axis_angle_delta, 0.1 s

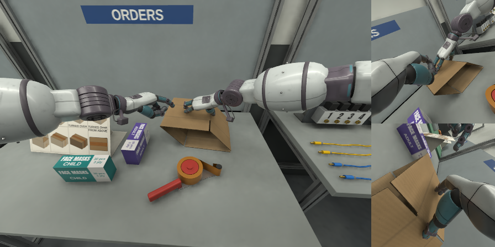R 886 -77 135, 60 0 -80, 13 99 10, 119, tips 18 -15 151, 27 133 152, 6 130 154. L 735 112 206, 30 -32 -90, -74 52 -43, 0, tips 44 -96 117, 40 -136 149, 7 -50 80. Base. Head 0 38. Camera 237 -1 563, 79 0 -61, 0 -100 0

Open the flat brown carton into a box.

right position: 0.2 0.7 -2.1; rotation: -0.77 0.64 0.09 0.7; gripper: 11.3; thumb: 0.4 0.2 0.1; index: 0.3 0.5 -0.2; middle: 0.0 0.0 0.0
left position: 0.2 0.1 -0.3; rotation: 0.02 1.00 0.03 0.2; thumb: 0.0 0.0 0.0; index: 0.0 0.0 0.0; middle: 0.0 0.0 0.0
base: 0.0 0.0 0.0
head: 0.1 0.0
